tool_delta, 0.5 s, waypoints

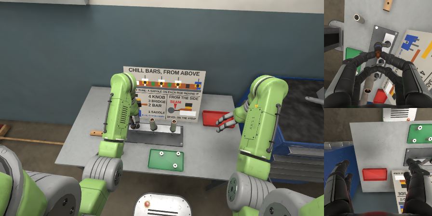R 326 594 307, 0 100 0, -100 0 9, 126, tips 18 -74 147, 18 74 147, -18 74 147, -18 -74 147. L -141 655 390, 1 100 0, -15 0 99, 7, tips 18 11 144, 18 -12 144, -18 -5 141, -18 5 141. Base. Head 5 55. Camera 1637, 0 82 57, 100 0 0

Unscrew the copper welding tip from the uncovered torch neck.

R500500500500500500500 L501507500500500457493t500472483i500541471m500533476r500467476 B500500500 E501500
